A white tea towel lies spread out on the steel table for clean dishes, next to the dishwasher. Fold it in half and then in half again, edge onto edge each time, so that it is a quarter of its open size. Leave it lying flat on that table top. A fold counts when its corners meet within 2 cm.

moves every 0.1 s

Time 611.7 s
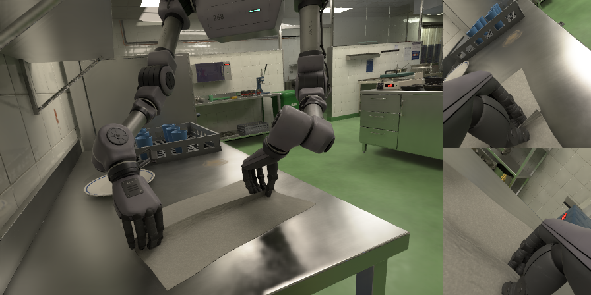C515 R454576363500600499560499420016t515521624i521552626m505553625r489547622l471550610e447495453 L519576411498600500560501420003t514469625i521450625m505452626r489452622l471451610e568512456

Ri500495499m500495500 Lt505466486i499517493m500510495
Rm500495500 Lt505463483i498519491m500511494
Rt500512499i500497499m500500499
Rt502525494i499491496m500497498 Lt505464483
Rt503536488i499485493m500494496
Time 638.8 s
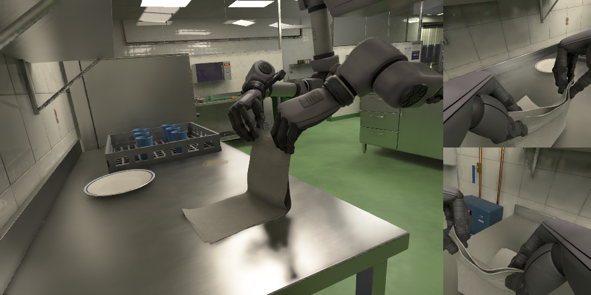C515 R515536410514588455419484444000t515531623i520545624m505545625r489547622l472548609e593511489 L529536385478588542597517515000t514463626i521448626m505449626r489453621l472452610e641509380

hold
R495502498501500499500 L495502498500500499500
R488505495501500498500 L489505496501500498500
R481507492501500496500 L482507493501501497500
R478510492502500495500 L480510492502502496500
R477513492502500494500 L479513491502502496500
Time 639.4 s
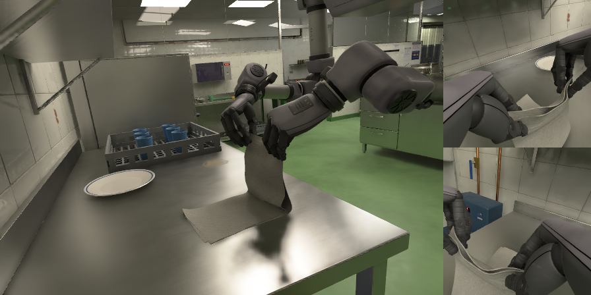C515 R510538408517588456418488443000t515531623i520545624m505545625r489547622l472548609e585512486 L524538383481588543598514515000t514463626i521448626m505449626r489453621l472452610e634511376

R478515492502500495500 L479515492502501495500
R479517492502500494500 L479518492502501494500
R479519492503500494500 L480519492502500494500
R477522492503500494500 L479522492502500493500
R478523492503500494500 L478522492502499493500
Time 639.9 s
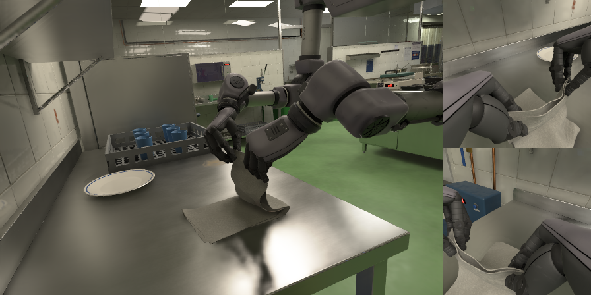C515 R498548402528588461418500443000t515531623i520545624m505545625r489547622l472548609e571512479 L513548379492587548599502513000t514463626i521448626m505449626r489453621l472452610e619513371

R479522493502500494500 L479521492502499494500
R479521492502501495500 L480521492501499494500
R479520492502501496500 L481520492501499494500
R479520492502500496500 L481520493500498494500
R480519493502500497500 L481519492500498496500
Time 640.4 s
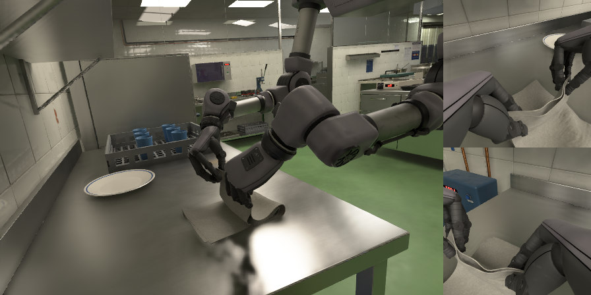C515 R487559398536586464418510443000t515531623i520545624m505545625r489547622l472548609e557510473 L503559374501586551598490515000t514463626i521448626m505449626r489453621l472452610e605511367

R481518493501500497500 L481518493501499497500
R482517493501500498500 L483517493501500497500
R482514493501500498500 L484515494500500497500
R484512494 L485513494500500498500
R485511495501501499500 L486511495
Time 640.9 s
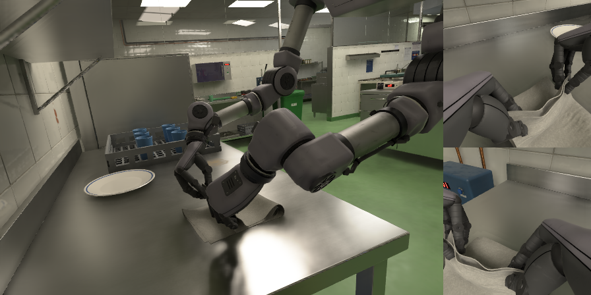C515 R478567394540585465419515443000t515531623i520545624m505545625r489547622l472548609e544505467 L494568371505585552598485515000t514463626i521448626m505449626r489453621l472452610e593508363

R488509496501501499500 L488509495500500499500
R491506497 L491506497
R495504499 L496504498
hold
R500500500500500500500
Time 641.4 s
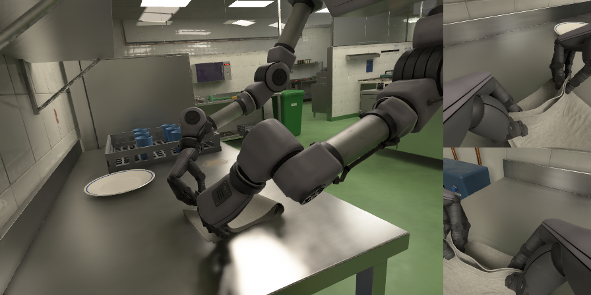C515 R474570393540585466419516444000t515531623i520545624m505545625r489547622l472548609e538502464 L490570369506585553597484515000t514463626i521448626m505449626r489453621l472452610e587506361

hold
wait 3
R499499500t503525490i499488494m500496497r500503500l499503501 L500499500t505466484i498519492m500508495r500500499l499497500
R499499500500500501500t501509497i501508502m500511501r499514502l497515502 L499499500t502488494i500501498m500493499r499487501l498490501
R497498499499500502500t500489501i502527502m500527502r498526502l495524501 L497498499500500501500t501516499i502482501m500481500r498475502l495475501
R495497499499500502500t500481502i503529502m500527501r498525500l495524500 L495498498499500503500t501525499i503473499m500477500r498475501l494473500
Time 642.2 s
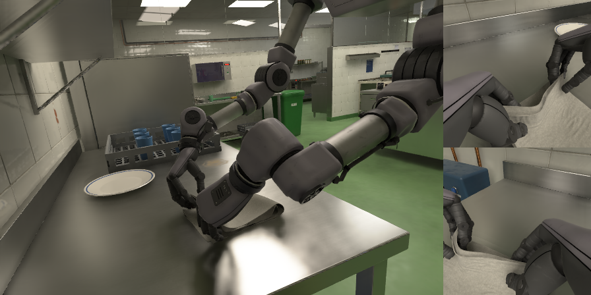C515 R474570392539585465418514444018t515529623i522562626m505563626r488566624l468567611e539502464 L490570369505585552598485516014t515467624i522439626m505436626r488435623l468434611e587506361

R493495498499500502500t500478503i502522500r499515499 L493497497499500503500t500528500i502474499m500483499r499484499
R491495497499500503500t500489501i501513499m500512499r499508498 L491497498499500503500t500514499m500487499r499491499l498491499
R490496496r499506499l499505499 L490497497t500504500i500496500m500493500r499494499l499496499
R490497496499500502500l499504499 L490498496499500502500
R489498496499500502500 L488497495499500503500
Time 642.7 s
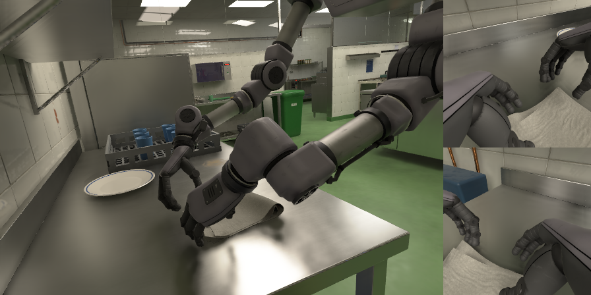C515 R469568391536586464418510444052t515513625i524580626m505580625r486580622l465580610e536500463 L485569367501586551598490516053t515487624i524420626m505420626r486420622l465419609e584504360

R489498496499500503500m500501500 L489498496t500499500r500499500
R490497497 L490497497499500502500
R493495497500500502500 L493495498499499502500
R496490498499500503500 L496491499499499503500
R499486499499500503500 L499486499499500503500
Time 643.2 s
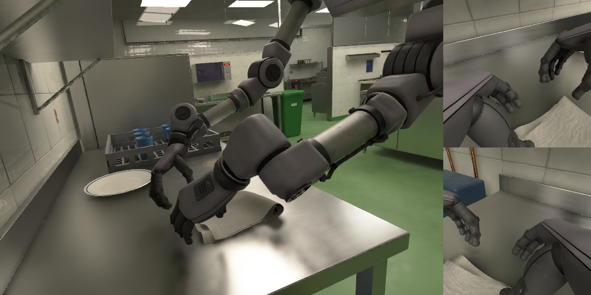C515 R465564389532587462418505443053t515513625i524580626m505580625r486580622l465581610e533498462 L481565365497587549598495517052t515487624i523420626m505419626r486420622l465419609e582503360

R499483500499500503500 L500483499499500503500
R500484501499500502500t500502500i500498500m500498500r500498500l500499500 L501484500499500502500t500498500i500502500m500502500r500502500l500502500
R508488503499500502500t500505500i500495500m500494500r500495500l501496500 L507487504500500502500t500495500i500505500m500506500r500505500l501505500
R518494507t500508500i499492500l502493500 L516493508i500505500l501505500
R533498511500500501500t500505500i500495500m500495500r500495500l501496500 L530497513500500501500t500495500i499506500m500506500r500505500l501505500
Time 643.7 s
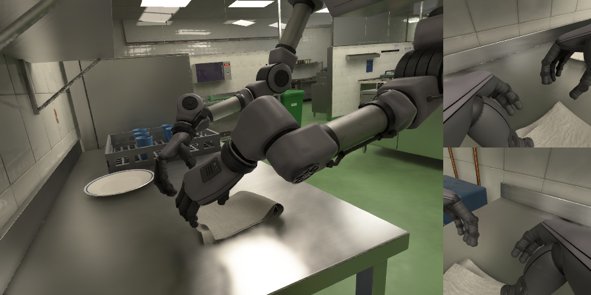C515 R469559391529588461418502443041t515519625i523574626m505575625r487576622l466575610e540503465 L485559367494587548599498517042t515482624i523425626m505425626r487424622l466424609e588506362

R543499515t500505500i499494500m500495500r500495500l501496500 L540498517t500496500i499506500m500506500r500505500l501505500
R553499519499500501500t500501500i500499500m500499500r500495500l501496500 L548498521500500501500t500496500r500505500l501504500
R556499520t500510498i500494499m500497499 L551498522500501501500t500496500
R553499519t500502500i500499500m500498500r500499500l500500499 L549498521i500503499m500501499
R548498517t500506499i500497500m500498500r500499500l500499500 L545498519t500492498i500505499m500502499l500501500
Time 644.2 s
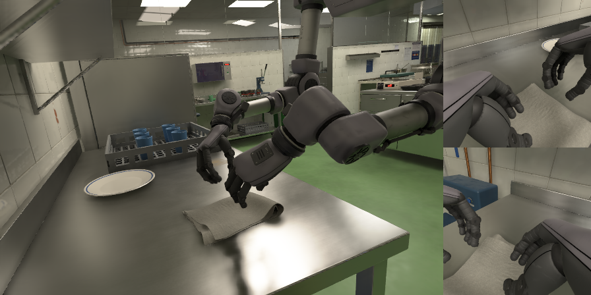C515 R495558401527588461417500444030t515525624i522569625m505570625r487571622l467572609e567512476 L509558379492588547599500516031t515477624i522431625m505431625r487430622l467429609e613512372

R536499513t500498500i500501500 L533499515500500500500t500499500i500499500m500499500
R524499509 L522500510i500498500m500499500
R511500504500499500500 L510500505
Li500499500
R500500500
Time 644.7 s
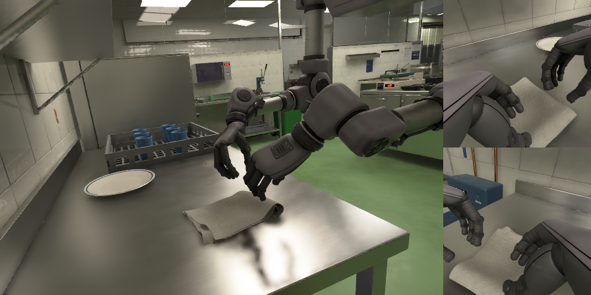C515 R504558405527588461418500443031t515524624i523570625m505570625r487570622l467571610e578513481 L517558383492588547599500516031t515476624i523430625m505430625r487430622l467429609e623513377

hold
L499500499t500502500i500498500m500498500r500498500l500498500
L493500496499500502500t500506500i501494500m500494500r500495500l499495500
L483501492498501503500t500509500i501491500m500491500r499491500l498492500
L470502487496502505500t500511500i501490500m500490500r499490500l498492500
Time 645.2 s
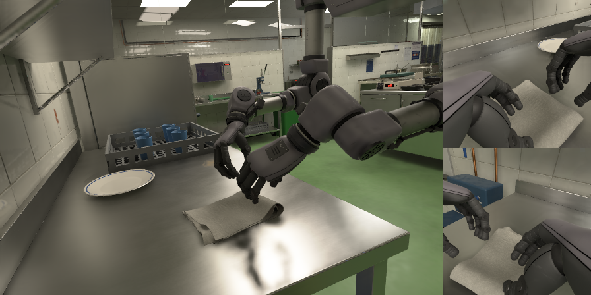C515 R504558405527588461418500443031t515524624i523570625m505570625r487570622l467571610e578513481 L512558380490589545599503515045t515483624i523423625m505423625r487423622l466423609e621513375

L457502481495502507500t500511500i501490500m500490500r499489500l498491500
L450503478494502508500t500510500i501491500m500491500r499491500l498490500
L446503476493502509500
L445504476493502509500
L447505476493502508500r500499500
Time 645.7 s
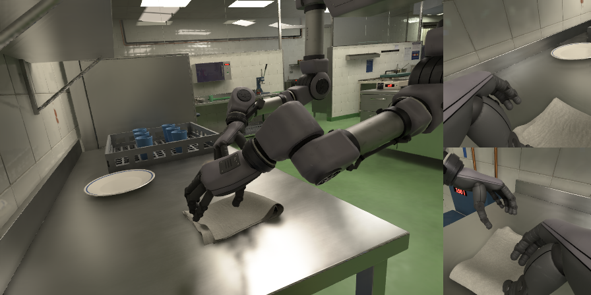C515 R504558405527588461418500443031t515524624i523570625m505570625r487570622l467571610e578513481 L486560367480591536598518510067t515494624i524412625m505412625r486412622l463411609e599510367

L457506480495502506500
L467507485496501505500
L477512490
L484516493
L490519496
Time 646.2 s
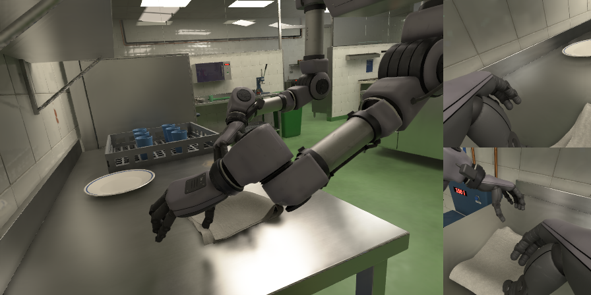C515 R504558405527588461418500443031t515524624i523570625m505570625r487570622l467571610e578513481 L472566360475591532597524507067t515495624i524412625m505412625r486412622l463411609e581503361

L493519497
L496517499
L499514499
L501511500
L501508500
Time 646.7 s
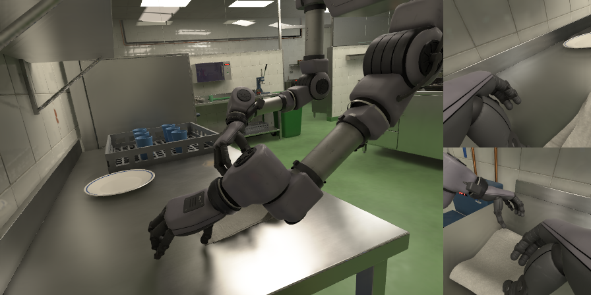C515 R504558405527588461418500443031t515524624i523570625m505570625r487570622l467571610e578513481 L471573359475591532597524507067t515495624i524412625m505412625r486412622l463411609e574499361

L501504501
L503503501t499500500
L506502503
L507502503
L507502503t498501500
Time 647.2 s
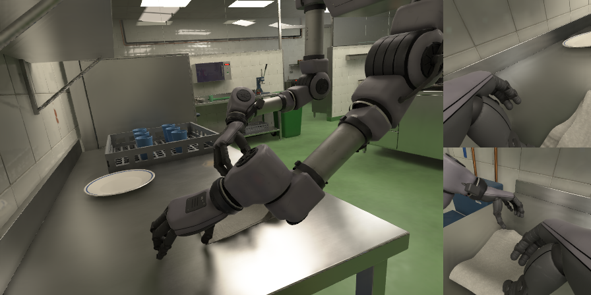C515 R504558405527588461418500443031t515524624i523570625m505570625r487570622l467571610e578513481 L472573360475591532597524507065t516492624i524412625m505412625r486412622l463411609e575500361

L506500503t498503500
L505493503
L504484502
L502478500t500501500
L501479499t501500500
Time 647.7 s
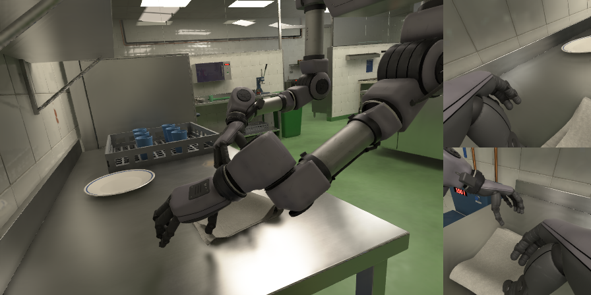C515 R504557405527588461418500443031t515524624i523570625m505570625r487570622l467571610e578513481 L473567360475592532597524507068t514495624i524412625m505412625r486412622l463411609e581503362

L500487500
hold
L500499501
hold
hold
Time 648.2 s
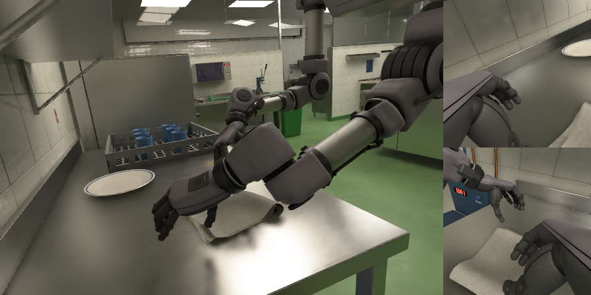C515 R504558405527588461418500443031t515524624i523570625m505570625r487570622l467571610e578513481 L473565361475591532597524507067t515495625i524412625m505412625r486412622l463411609e583504362

L506501505
L511503510
L516506514
L516507513
L512511509
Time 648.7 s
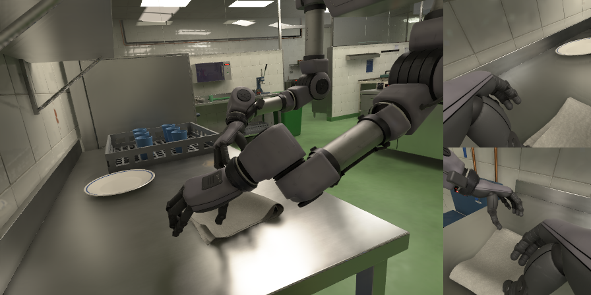C515 R504558405527588461418500443031t515524624i523570625m505570625r487570622l467571610e578513481 L479567366475591532597524507067t515495625i524412625m505412625r486412622l463411609e588507366

L507514505
L502514503
L501512502
L499507501
L497503500
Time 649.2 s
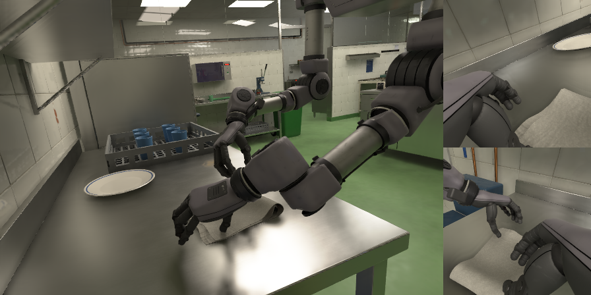C515 R504558405527588461418500443031t515524624i523570625m505570625r487570622l467571610e578513481 L480572367475591532597524507068t516495624i524412625m505412625r486412622l463411609e588507367

L494501500
L494501500
L494501500t499499500
L496500499
L498493499
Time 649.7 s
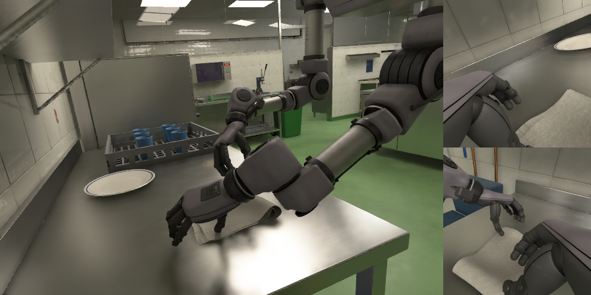C515 R504558405527588461418500443031t515524624i523570625m505570625r487570622l467571610e578513481 L477572367475591532597523507068t516495624i524412625m505412625r486412622l463411609e585505366

L500485500t498499500
L500479500t499499500
L500479500
L500487500t501500500
hold
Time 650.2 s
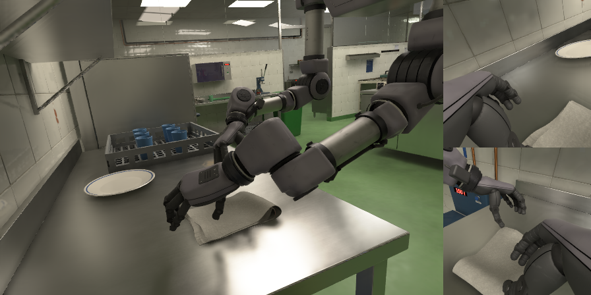C515 R504558405527588461418500443031t515524624i523570625m505570625r487570622l467571610e578513481 L477564367475591532597524507067t515494624i524412625m505412625r486412622l463411609e588507366

hold
hold
L501505498
L504510497
L505515496
L505516497
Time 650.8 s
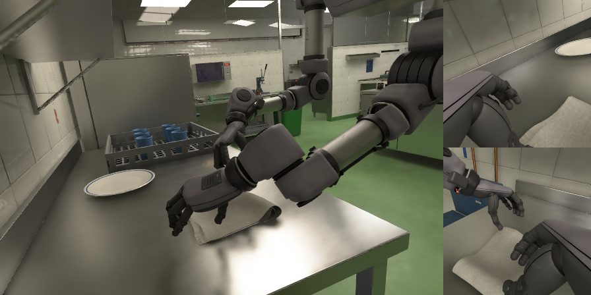C515 R504558405527588461418500443031t515524624i523570625m505570625r487570622l467571610e578513481 L479567366475591532597524507067t515494624i524412625m505412625r486412622l463411609e588507366

L502513498
L500509499
L498505500
L496502500
L494501499
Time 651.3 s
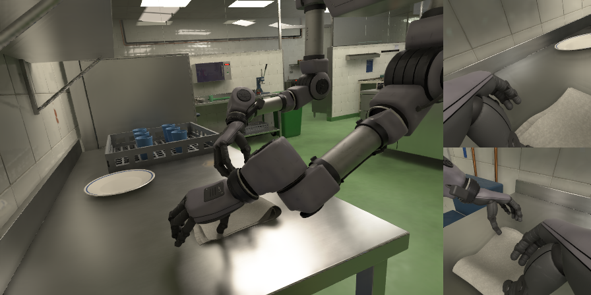C515 R504558405527588461418500443031t515524624i523570625m505570625r487570622l467571610e578513481 L479572365475591532597524507067t515494624i524412625m505412625r486412622l463411609e586506366

L493501499
L493501499
L493500499
L494500499
L495499500
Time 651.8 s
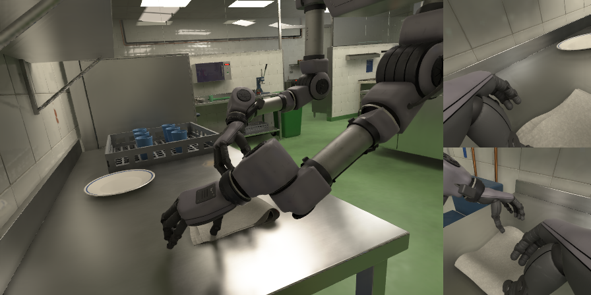C515 R504558405527588461418500443031t515524624i523570625m505570625r487570622l467571610e578513481 L475572365475591532597524507067t515494624i524412625m505412625r486412622l463411609e582504365

L497493500
L497485500t499500500
L499481499
L499482500
L500489500
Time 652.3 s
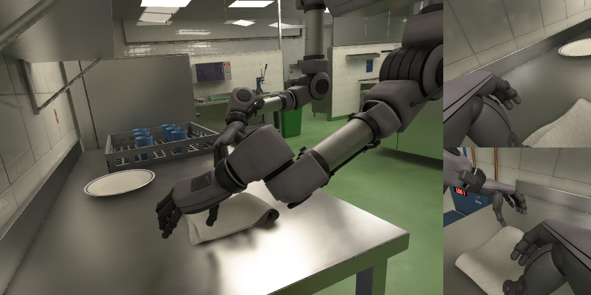C515 R504557405527588461418500443031t515524624i523570625m505570625r487570622l467571610e578513481 L474566364475591532597524507067t515494624i524412625m505412625r486412622l463411609e584505365

hold
Lt501500500
hold
L500500499
L500502495
L500505490
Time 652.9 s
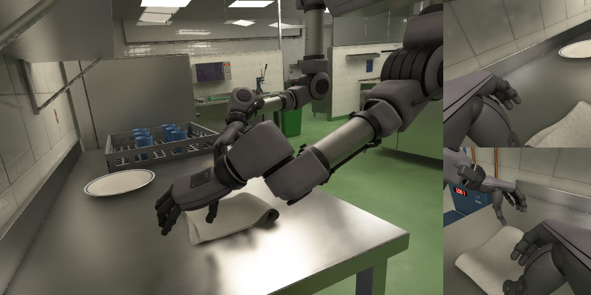C515 R504558405527588461418500443031t515524624i523570625m505570625r487570622l467571610e578513481 L474564364475591532597524507067t515495624i524412625m505412625r486412622l463411609e584505364

L500508487
L500510487
L500511490
L500510494
L500510497
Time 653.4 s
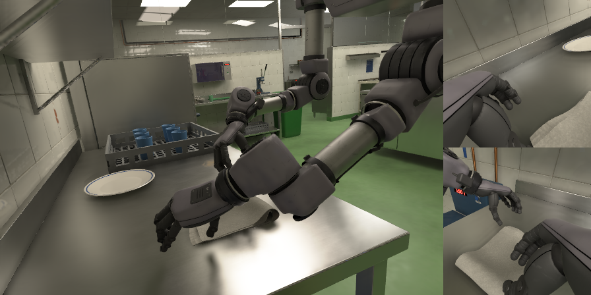C515 R504558405527588461418500443031t515524624i523570625m505570625r487570622l467571610e578513481 L474569358475591532597524507067t515494624i524412625m505412625r486412622l463411609e581503361

L500509498
L499508499
L500507500
hold
hold
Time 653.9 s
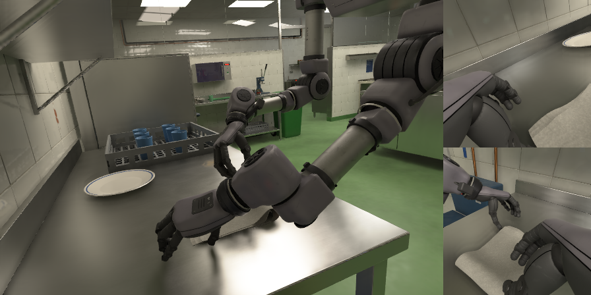C515 R504558405527588461418500443031t515524624i523570625m505570625r487570622l467571610e578513481 L474573358475591532597524507067t515495624i524412625m505412625r486412622l463411609e578502361

hold
hold
L499500502
L498500504
L496500504
L496500503
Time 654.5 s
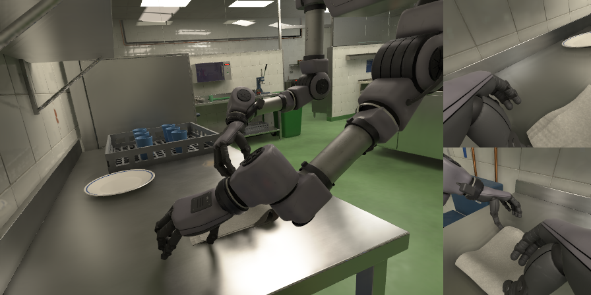C515 R504558405527588461418500443031t515524624i523570625m505570625r487570622l467571610e578513481 L473573359475591532597524507067t515495624i524412625m505412625r486412622l463411609e577501361

L496499502
L495499502
L494499502
L494498503
L495498502
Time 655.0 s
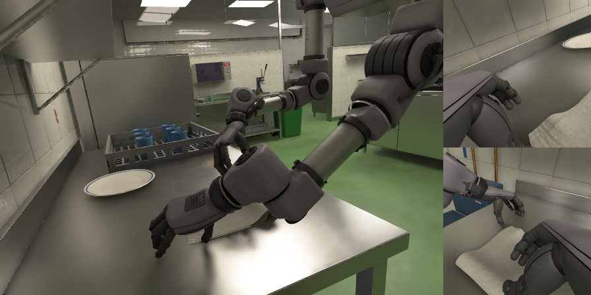C515 R504558405527588461418500443031t515524624i523570625m505570625r487570622l467571610e578513481 L471573360475591532597524507067t515495624i524412625m505412625r486412622l463411609e574500361

L496499502
hold
hold
hold
L500497499
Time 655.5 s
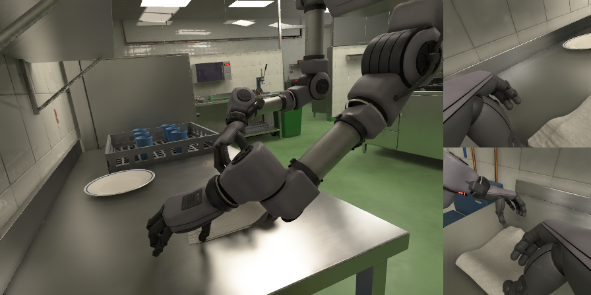C515 R504558405527588461418500443031t515524624i523570625m505570625r487570622l467571610e578513481 L470572360475591532597524507067t515495624i524412625m505412625r486412622l463411609e573499362

L501493499
L503487499
L505483499
L505482499
L505485499
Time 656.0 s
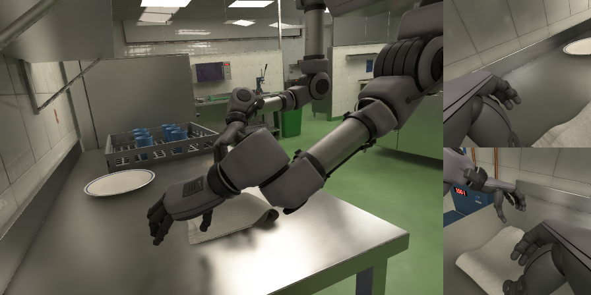C515 R504558405527588461418500443031t515524624i523570625m505570625r487570622l467571610e578513481 L471566360475592532597524507067t515495624i524412625m505412625r486412622l463411609e580502361

L503492500
L501497500
hold
hold
L508500501500502502500t500498500i500503500m500502500r500502500l500501500
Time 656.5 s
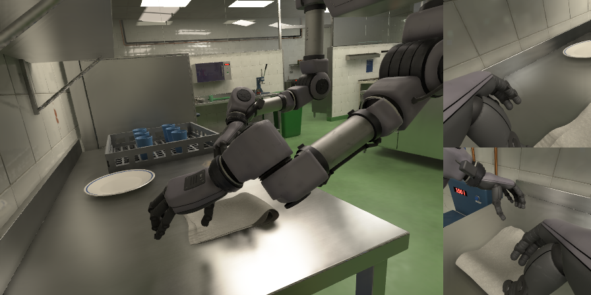C515 R504558405527588461418500443031t515524624i523570625m505570625r487570622l467571610e578513481 L472563360475591532597524507067t515494624i524412625m505412625r486412622l463411609e581503361

L517500502500505505500t500495500i499506500m500505500r500505500l501505500
L529501503500509508500t500492500i499509500m500508500r501508500l502508500
L538502504500512511500t500490500i499506500m500510500r501510500l502509500
L545502504499514513500t500496500i500505500m500505500r500505500l501504500
L547503505499515514500t500497500i500504500m500505500r500505500l501504500
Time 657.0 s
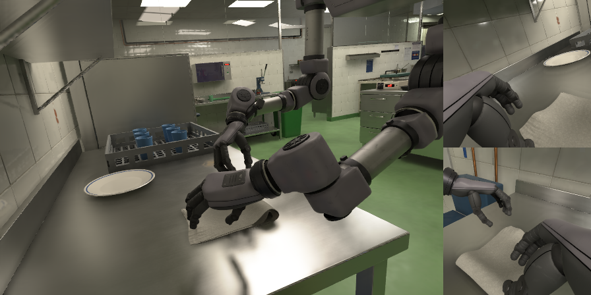C515 R504558405528588461418500443031t515524624i523570625m505570625r487570622l467571610e578513481 L487564362467588535592538491048t515485624i523421625m505422625r486422622l465421609e596509364

L543502507500515514500t500497500
L537503507500514513500t500498500i500501500m500501500r500502500
L529504508500512511500t500487498i499507499m500503499
L523507509500511509500t499498500i500501500m500500501
L520510510501510508500t500493499i500504500m500502500
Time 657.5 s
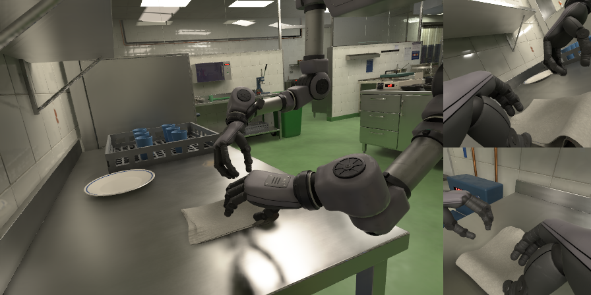C515 R504558405527588461418500443031t515524624i523570625m505570625r487570622l467571610e578513481 L505566368458579543576557469036t515478624i523427625m505425625r487425622l466424609e608511365

L517511510500510508500t500505501i500497501m500499501
L512510509500508506500
L507508508500505504500m500499500
L503506506
L502504504500501500500
